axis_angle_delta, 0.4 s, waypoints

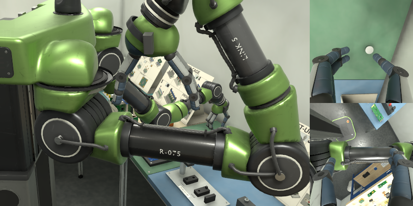R 235 -245 1433, 11 8 -99, 98 -19 9, 126, tips 0 -73 146, 12 74 147, -12 74 147. L 628 645 917, 3 11 -99, 91 42 7, 55, tips 0 37 146, 12 -36 146, -12 -36 147. Base. Camera 194 -786 1661, 7 91 -40, 100 -5 6

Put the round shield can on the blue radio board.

right position: -0.1 0.0 0.0; rotation: 0.67 -0.73 0.09 0.1; thumb: 0.0 -0.1 0.0
left position: 2.6 0.9 -3.0; rotation: -0.97 0.26 -0.04 6.2; gripper: 5.5; thumb: 0.0 0.0 0.0; index: 0.0 0.0 0.1; middle: 0.0 0.0 0.0
base: 0.0 0.0 0.0
